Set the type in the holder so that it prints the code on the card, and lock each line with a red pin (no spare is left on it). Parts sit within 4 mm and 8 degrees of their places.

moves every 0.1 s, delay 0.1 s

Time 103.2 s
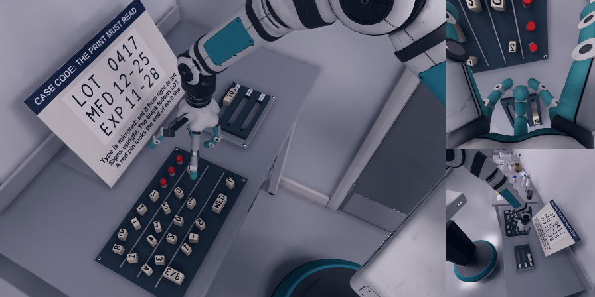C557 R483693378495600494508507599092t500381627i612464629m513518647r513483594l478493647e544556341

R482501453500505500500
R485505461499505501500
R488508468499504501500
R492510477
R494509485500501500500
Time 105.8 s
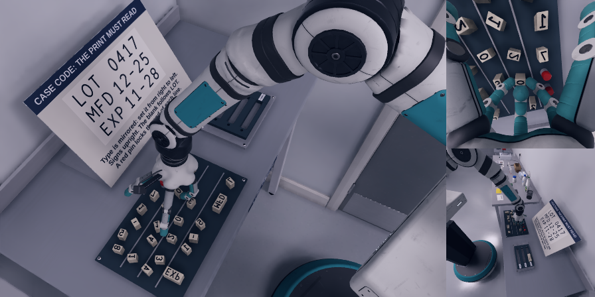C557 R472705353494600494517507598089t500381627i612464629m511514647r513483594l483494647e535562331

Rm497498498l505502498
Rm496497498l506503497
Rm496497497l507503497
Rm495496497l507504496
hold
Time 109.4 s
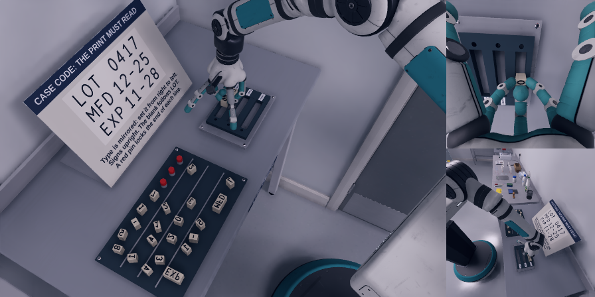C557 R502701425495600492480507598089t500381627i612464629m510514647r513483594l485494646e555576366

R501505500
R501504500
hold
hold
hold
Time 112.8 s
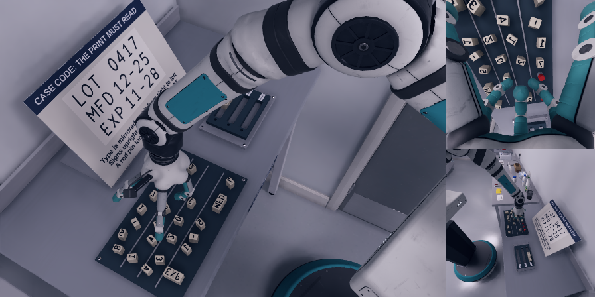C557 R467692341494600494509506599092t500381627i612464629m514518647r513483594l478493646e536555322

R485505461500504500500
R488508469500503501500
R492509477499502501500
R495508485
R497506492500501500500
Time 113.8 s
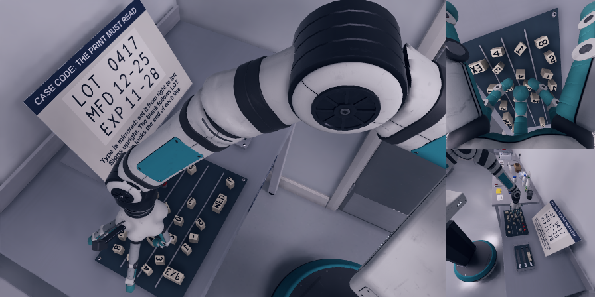C557 R458699321494600494515507599092t500381627i612464629m514518647r513483594l478493646e530561313

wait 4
R502498501
hold
R501498500
hold
R501500500
R502504500
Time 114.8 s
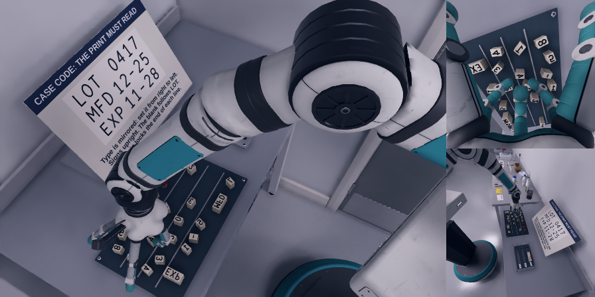C557 R458698322494600494515507599092t500381627i612464629m514518647r513483594l478493646e530561313

R502508500
R502510499
R502510499
R502508500
R501504500
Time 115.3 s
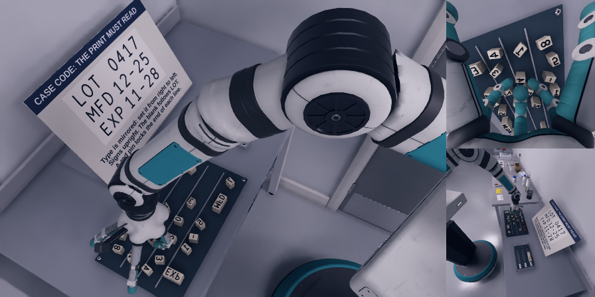C557 R458703321494600494515507599092t500381627i612464629m514518647r513483594l478493646e529564314

hold
hold
hold
Rm496495500l506502501
hold
hold
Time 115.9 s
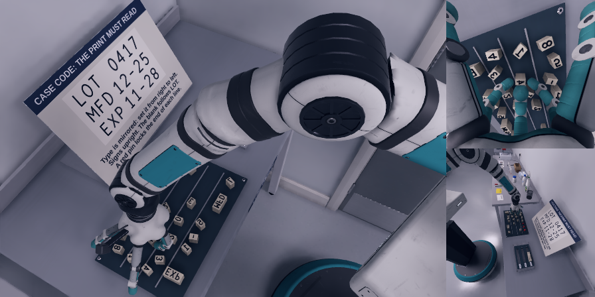C557 R458704321494600494515507599090t500381627i612464629m511515647r513483594l481494647e529565314

hold
Rl503501499
Rm497498499l504502498
Rm496497498l505503497
Rm496496498l506504497
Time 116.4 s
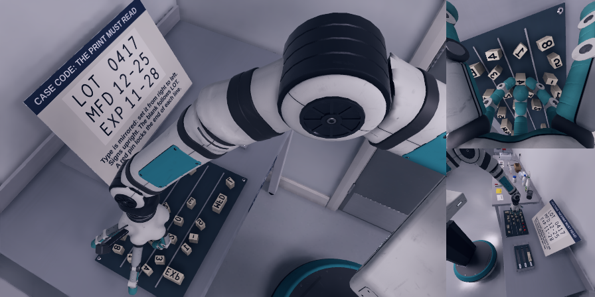C557 R458704321494600494515507599089t500381627i612464629m510514647r513483594l484494647e529565314

Rm495495497l506504496
Rm495494496l507505496
hold
hold
R502493500
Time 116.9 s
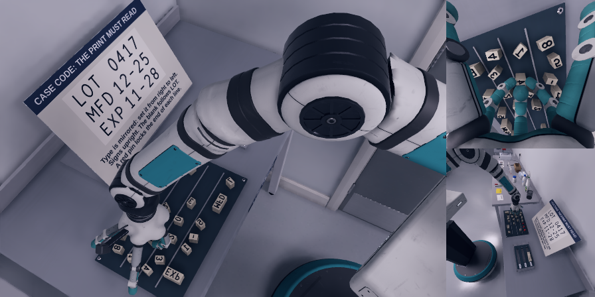C557 R458704321494600494515507599088t500381627i612464629m511513647r513483594l485495646e529565314

R502487500
R502480502
R504477506500499500500
R508479515500498500500
R512484526500498500500
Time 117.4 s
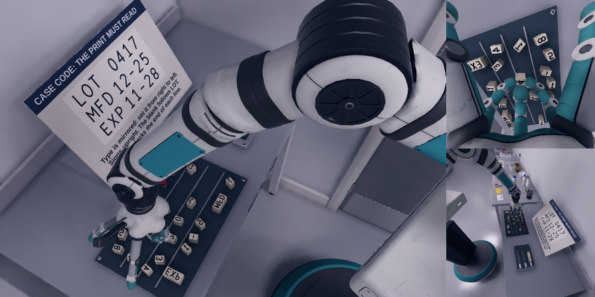C557 R460695324494600494514507599088t500381627i612464629m511513647r513483594l485495646e532558315

R517489539500497500500
R521494549500496500500
R524497554500495500500
R524499557500495500500
R524499558500495500500
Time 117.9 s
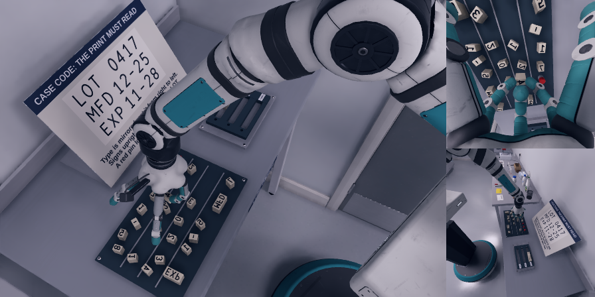C557 R470692350494600493506507600088t500381627i612464629m511513647r513483594l485495646e538555328

R524499557501495500500
R525498557501495500500
R525498557501495501500
R526499557500495501500
R526499557500495500500
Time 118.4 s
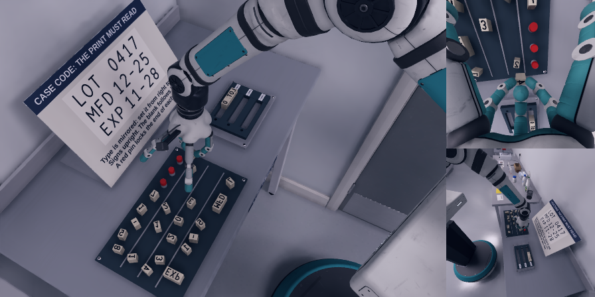C557 R483692381494600493496507600088t500381627i612464629m511513647r513483594l485495646e546557344

R524499557501495500500
R523500555501495500500
R523500551501495500500
R521502546501496500500
R517505538501497500500
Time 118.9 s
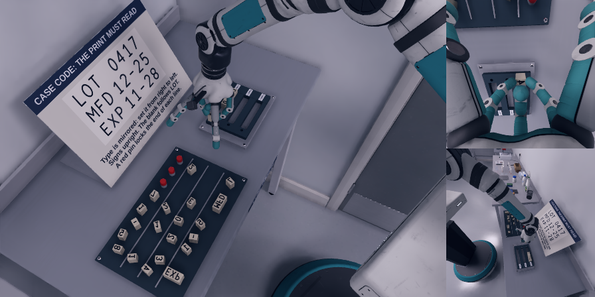C557 R495693410494600493487507599088t500381627i612464629m511513647r513483594l485495646e552564358

R514509530500497500500
R510510521
R507509514501499500500
R504506508
R503505504
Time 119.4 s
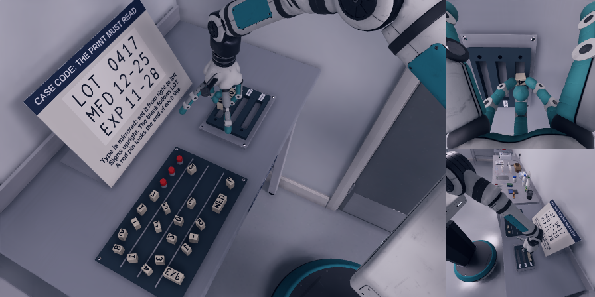C557 R500698420495600493484507599088t500381627i612464629m511513647r513483594l485495646e554571364

hold
hold
R501499499
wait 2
R502500501500503500500
R503501502500506500500
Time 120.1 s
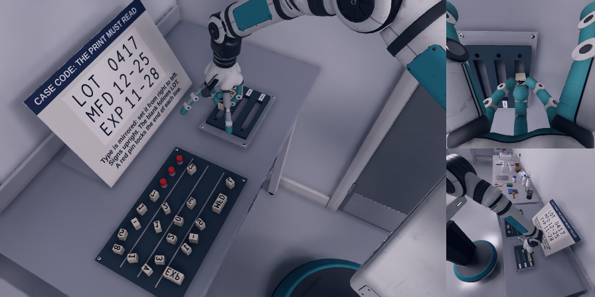C557 R500699421495600493485506599088t500381627i612464629m511513647r513483594l485495646e554572364

R503502502
R503503501
R502504500
R501505500
R501505500
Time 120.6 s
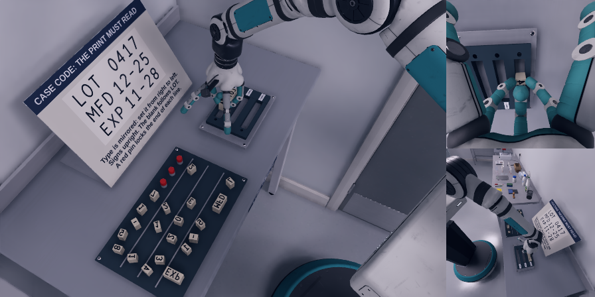C557 R500701422495600493489506599088t500381627i612464629m511513647r513483594l485495646e554574365

R502504501
hold
hold
hold
Rm504506500l492497500
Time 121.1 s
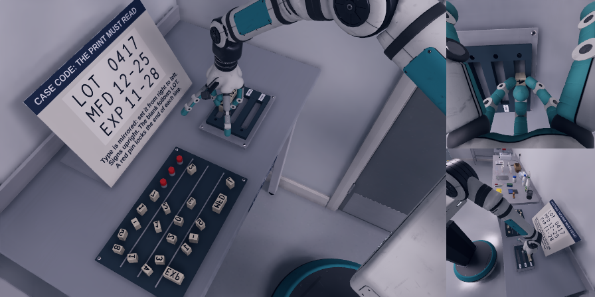C557 R501703422495600493489506599088t500381627i612464629m511512647r513483594l485494646e554575365

Rm505507500
Rm505507500l492498500
Rm502504500l494499500
R501499499m499501500l499500500
Rm498499500l501501500
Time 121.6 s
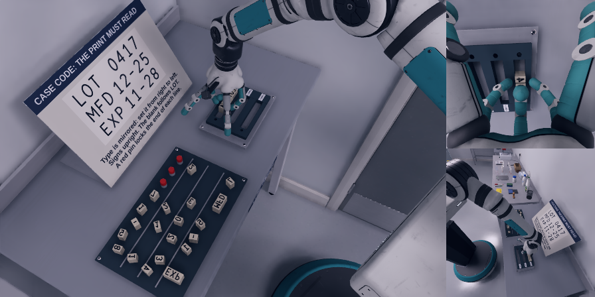C557 R501703422495600493489506599093t500381627i612464629m515519646r513483594l477492646e554575365

Rm498499500
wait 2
R501494500
R501488499
R502483497
R501481493
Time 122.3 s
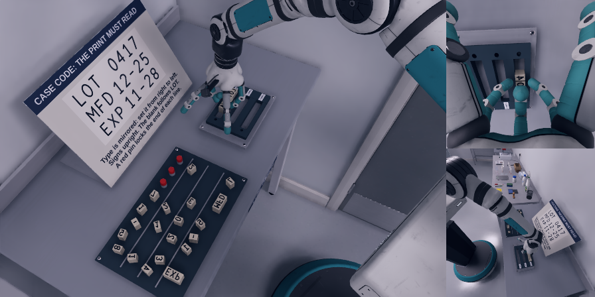C557 R501698421494600493489506599092t500381627i612464629m514518646r513483594l478493646e555572364

R498482484499501500500
R496486473499502500500
R493490459500503500500
R491494449500503500500
R489497442500503500500
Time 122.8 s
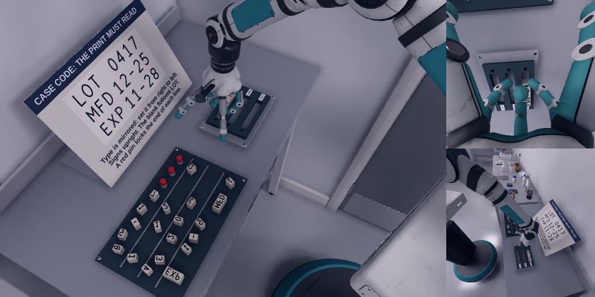C557 R497692404494600493493506600092t500381627i612464629m514518646r513483594l478493646e553560355

R489498440500503500500
R489498439499503500500
R489498439499503500500
R489499439499503500500
R490500439499503500500
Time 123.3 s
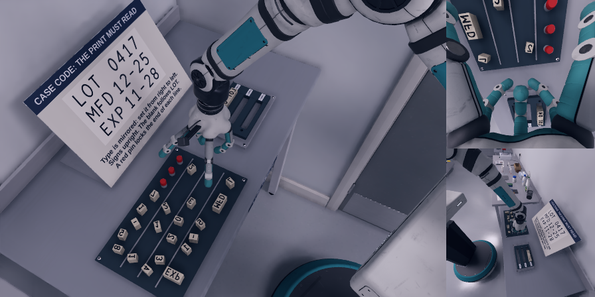C557 R490692372494600494499506600092t500381627i612464629m514518646r513483594l478493646e548550340

R490499439499503500500
R490499440500503500500
R490499440500503500500
R490499441499503500500
R491500445499503500500
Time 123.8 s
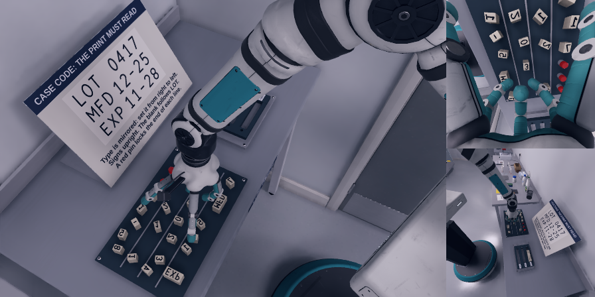C557 R484692339494600494505506600092t500381627i612464629m514518646r513483594l478493646e543546323

R492503451499503500500
R493506459499502500500
R495508467499502500500
R497509477
R498508485
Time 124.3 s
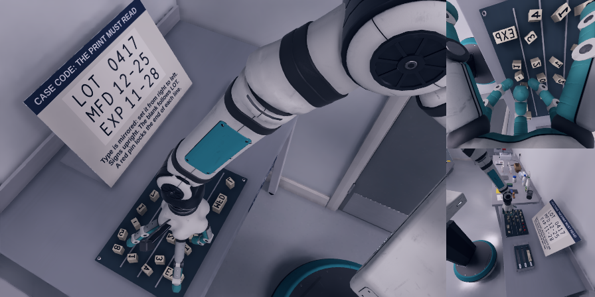C557 R480696319495600494509507599092t500381627i612464629m514518646r513483594l478493646e539548313

R500506492
R501504496
hold
R501500500
hold
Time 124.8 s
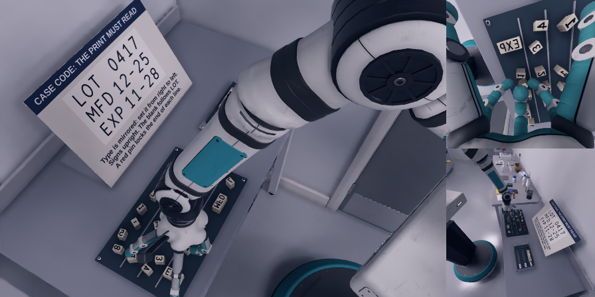C557 R479698317494600493509507599092t500381627i612464629m514518646r513483594l478493646e537550312

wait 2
R501504499
R501509499500499500500
R501511500
R501510500
R502507500
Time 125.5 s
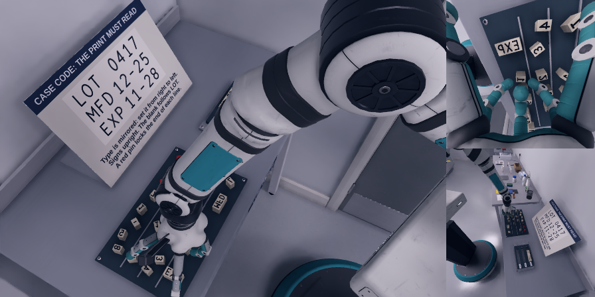C557 R479703316495600493508507599092t500381627i612464629m514518646r513483594l478493646e535553312

R502504500
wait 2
R502499500
hold
Rm496495501l507502501
hold
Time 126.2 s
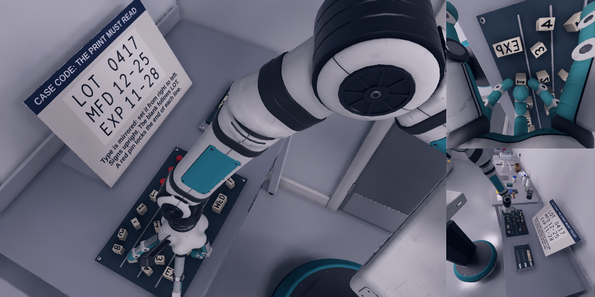C557 R479704316495600493508507599091t500381627i612464629m512517647r513483594l480494647e534554312

Rm496496500l506502500
hold
Rm498498498l502501499
Rm497496497l504501498
Rm496495497l505502498
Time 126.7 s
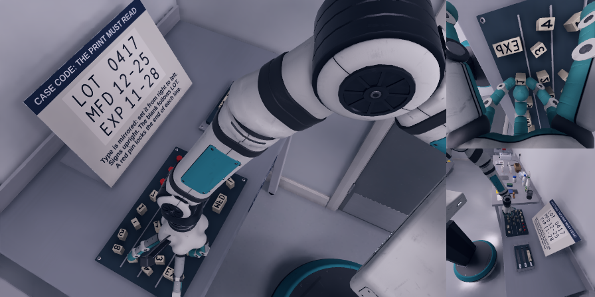C557 R479704316495600493508507599088t500381627i612464629m510513647r513483594l484494647e534554312

Rl506503497
Rm495495498
Rm494496498l506504496
hold
hold
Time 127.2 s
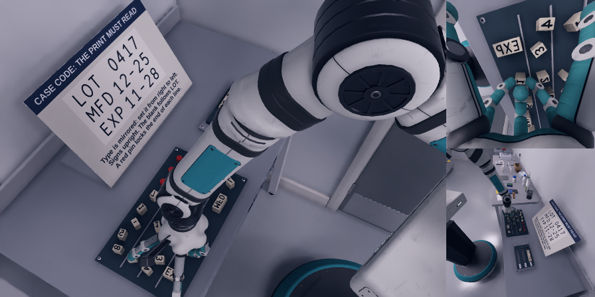C557 R479704316495600493508507599088t500381627i612464629m510513648r513483594l485494646e534554312

R501493500
R501486500
R502480502
R503478506
R504480517500499500500
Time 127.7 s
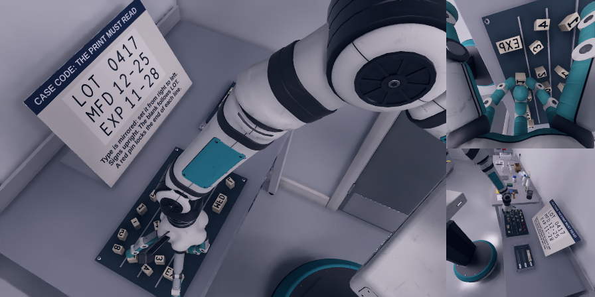C557 R479697318494600493508507599088t500381627i612464629m510514648r513483594l485494646e538549312

R506484530500498500500
R509489546500497500500
R511493557500496500500
R513497563500495500500
R514499565500495500500
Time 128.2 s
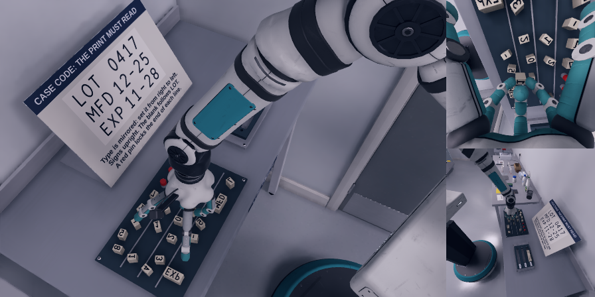C557 R485692346495600492501508600088t500381627i612464629m510514648r513483594l485494646e543547325

R514499567501496500500
R514499567501496500500
R514499567501495500500
R514499567501495500500
R514500566500496500500
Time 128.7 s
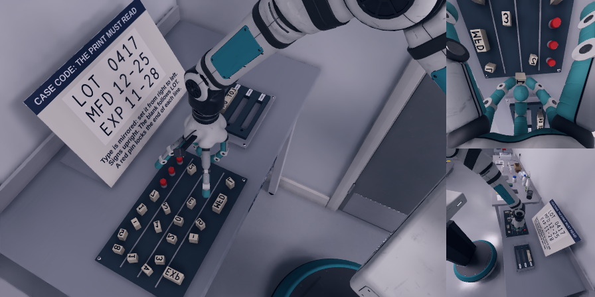C557 R491692379495600492493507599088t500381627i612464629m510514648r513483594l485494646e548553344

R514500564500496500500
R513500560501496500500
R511501554501496500500
R509505544501497500500
R508509535501498500500
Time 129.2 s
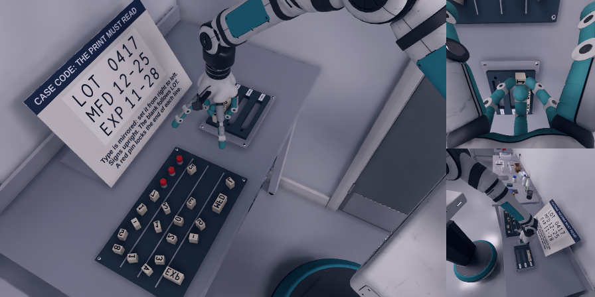C557 R497694409496600491486508599088t500381627i612464629m510514648r513483594l485494646e553564358

R506510525
R504509517501499500500
R503507509
R502504504
R501502501
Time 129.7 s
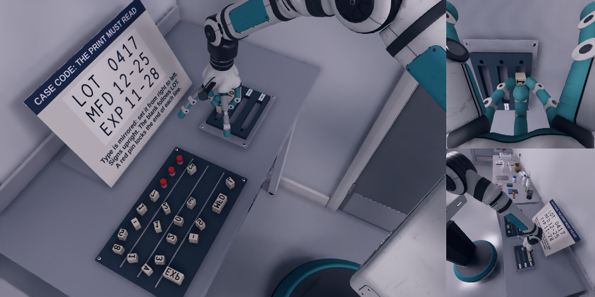C557 R499699418497600492484507598088t500381627i612464629m510514648r513483594l485494646e553571363

hold
hold
hold
R502500501500498503500
R502501502501497505500
R503502502501498504500
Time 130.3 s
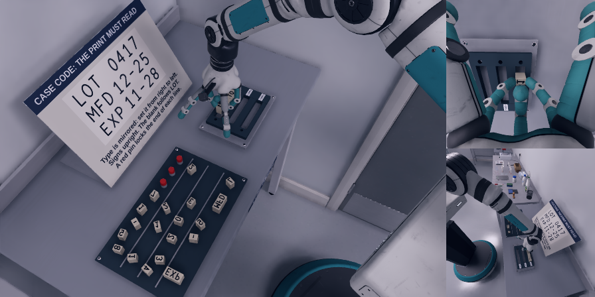C557 R499699418494600492482506598088t500381627i612464629m510514648r513483594l485494646e554571363

R502503502
R502504501
R501505500
R501505500
R502504500
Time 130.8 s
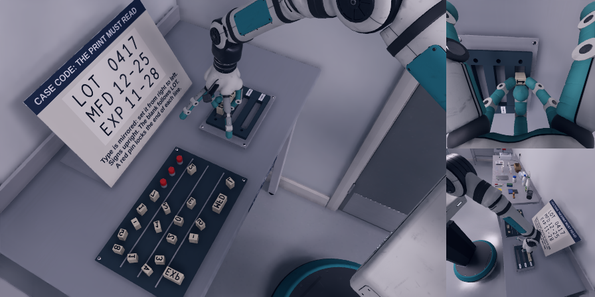C557 R499702419492599493481505598088t500381627i612464629m510514648r513483594l485494646e554573364

R502502500
hold
hold
hold
Rm504506500l492497500
Rm505507500
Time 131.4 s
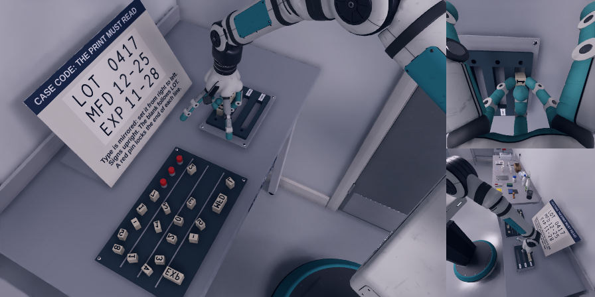C557 R499703419492599493481505598088t500381627i612464629m510514648r513483594l485494646e554573364

Rl492497500
Rl495499500
Rm500500499l500501501
Rm499498499
hold
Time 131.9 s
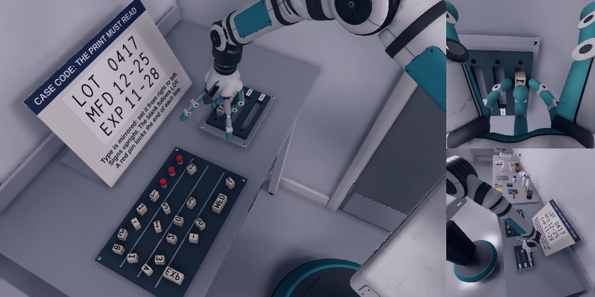C557 R499703419492599493481505598092t500381627i612464629m514519647r513483594l478492647e554573364

Rl502501500
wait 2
R501494500
R501488500
R501482497500501500500
R502480493500502500500
